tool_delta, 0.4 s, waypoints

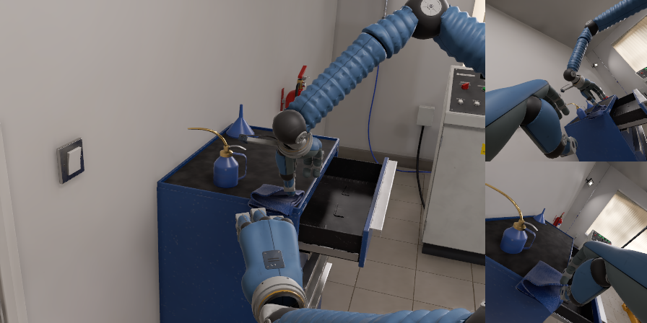R 166 624 1381, 7 98 20, 33 -21 92, 37, tips 27 63 197, 38 87 196, 7 164 199, -22 164 194. L 77 591 944, -8 62 78, 13 78 -61, 66, tips 26 -29 198, 37 -120 200, 7 -121 199, -22 -121 194. Camera 840, 1 37 93, 100 -4 0

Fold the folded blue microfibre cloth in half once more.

R500497503496500500485t501504498i500495498m500500500 L498531464498500508500t500500500i500500500r500501500
